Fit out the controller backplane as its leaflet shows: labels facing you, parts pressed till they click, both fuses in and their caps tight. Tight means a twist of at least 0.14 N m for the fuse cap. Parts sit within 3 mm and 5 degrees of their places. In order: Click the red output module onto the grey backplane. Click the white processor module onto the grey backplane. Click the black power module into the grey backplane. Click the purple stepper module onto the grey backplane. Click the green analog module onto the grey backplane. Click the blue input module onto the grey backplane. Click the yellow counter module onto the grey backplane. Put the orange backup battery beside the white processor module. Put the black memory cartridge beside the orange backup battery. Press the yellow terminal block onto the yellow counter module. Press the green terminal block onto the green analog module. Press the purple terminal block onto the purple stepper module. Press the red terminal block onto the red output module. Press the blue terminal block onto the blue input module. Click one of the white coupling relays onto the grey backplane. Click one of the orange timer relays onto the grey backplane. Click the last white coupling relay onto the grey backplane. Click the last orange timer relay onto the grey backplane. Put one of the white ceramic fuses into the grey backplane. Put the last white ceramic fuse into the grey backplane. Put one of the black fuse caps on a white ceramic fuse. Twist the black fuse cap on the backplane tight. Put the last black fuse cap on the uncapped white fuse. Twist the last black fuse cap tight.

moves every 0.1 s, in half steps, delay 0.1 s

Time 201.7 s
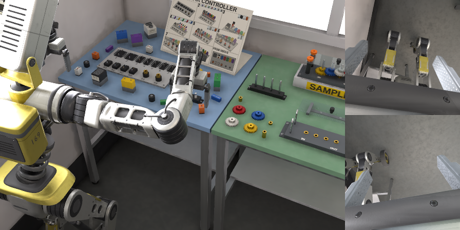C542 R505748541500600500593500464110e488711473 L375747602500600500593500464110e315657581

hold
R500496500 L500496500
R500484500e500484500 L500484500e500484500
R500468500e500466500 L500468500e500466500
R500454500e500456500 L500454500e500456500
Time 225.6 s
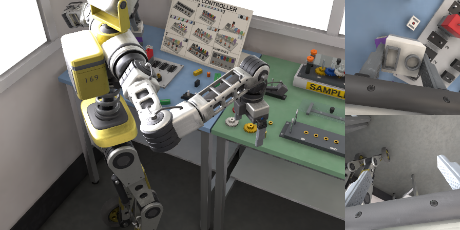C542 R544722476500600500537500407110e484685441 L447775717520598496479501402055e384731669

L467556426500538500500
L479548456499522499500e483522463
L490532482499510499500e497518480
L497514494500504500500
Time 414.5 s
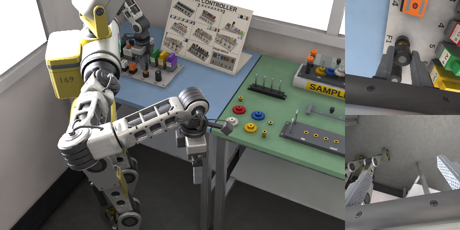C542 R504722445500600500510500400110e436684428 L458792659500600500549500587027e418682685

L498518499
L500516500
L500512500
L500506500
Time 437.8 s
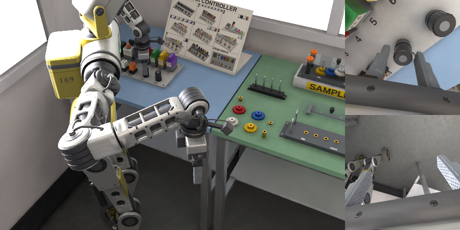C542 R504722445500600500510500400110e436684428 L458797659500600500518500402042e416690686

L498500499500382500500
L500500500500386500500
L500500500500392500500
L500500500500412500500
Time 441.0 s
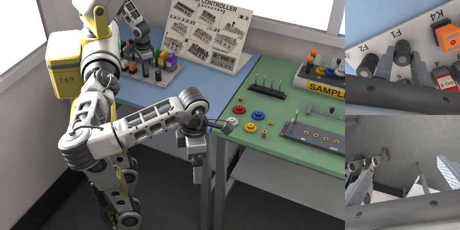C542 R504722445500600500510500400110e436684428 L458798659500600499471501596028e419688686

L499500502500612500500e498504499
L500500500500590500500
L502500501500562500500
L500500500500534500500
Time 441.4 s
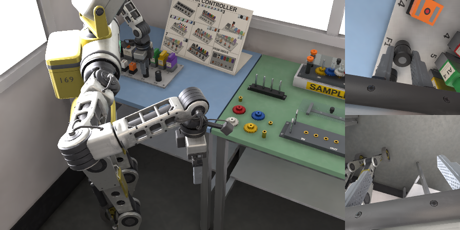C542 R504722445500600500510500400110e436684428 L457798660500600500540500592027e419688686

hold
L501500498500506500500
hold
hold
L501500498500504500515
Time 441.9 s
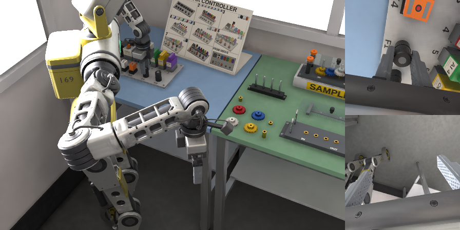C542 R504722445500600500510500400110e436684428 L458798660500600500548500588027e419688686

hold
L500500500500502500500
hold
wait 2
L500476500500498500500
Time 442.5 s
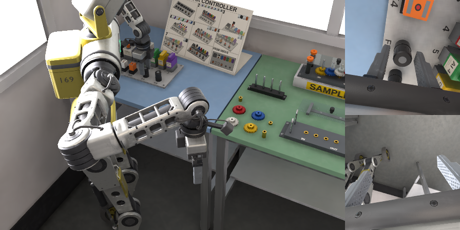C542 R504722445500600500510500400110e436684428 L458798659500600500549500587042e419688686

L501452498500490500500
L505442491500472500500
L512444479500450500500
L527448456500430500500
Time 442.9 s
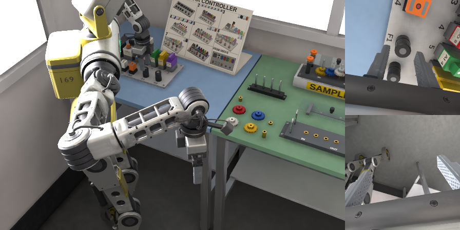C542 R504722445500600500510500400110e436684428 L458790659500600500541500591042e417681685

L543454432500418500500
L556462410500424500500
L562468397500438500500
L565472392500452500500
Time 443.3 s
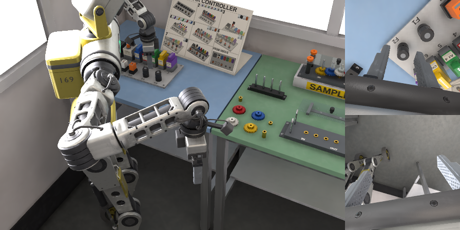C542 R504722445500600500510500400110e436684428 L466780645500600500488500599042e419689686

L566474390500462500500
L567476389500472500500e625654449
L568478387500478500500
L568480387500484500500e640582414
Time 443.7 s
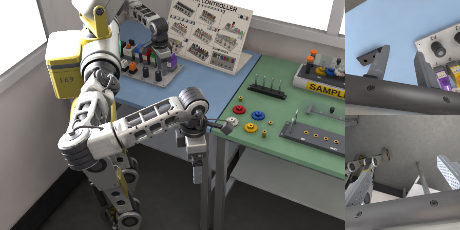C542 R504722445500600500510500400110e436684428 L480774622500600500460500592042e439722682

L567482386500488500500e639528416
L564482391500490500500e633484423
L559484400e615460430
L546488423500496500500e584458444
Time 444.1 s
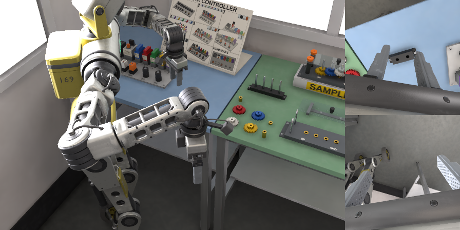C542 R504722445500600500510500400110e436684428 L495770599500600500451500587042e469731664

L531492449
L515496474
hold
hold
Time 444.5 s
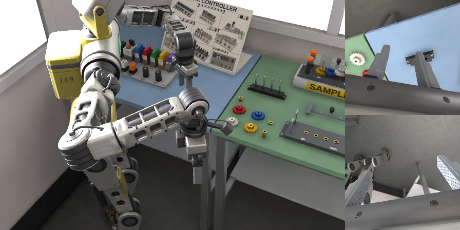C542 R504722445500600500510500400110e436684428 L502768587500600501449499586042e482725654

hold
hold
hold
hold
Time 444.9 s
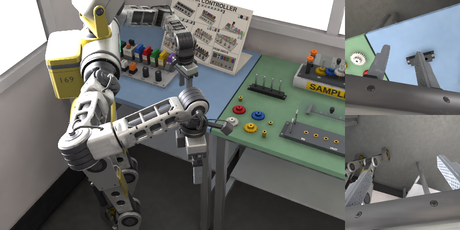C542 R504722445500600500510500400110e436684428 L502768587500600500449500586042e482725655

hold
hold
hold
hold
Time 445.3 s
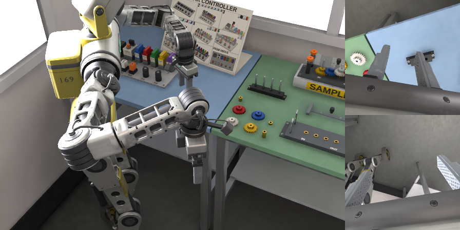C542 R504722445500600500510500400110e436684428 L502768587500600500449500586042e482725655

hold
hold
hold
hold
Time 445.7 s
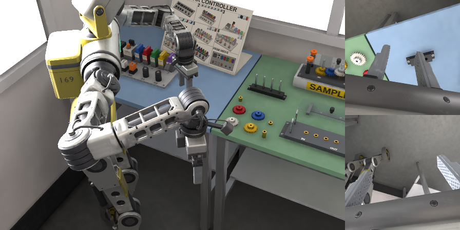C542 R504722445500600500510500400110e436684428 L502768587500600500449500586042e481725655

done
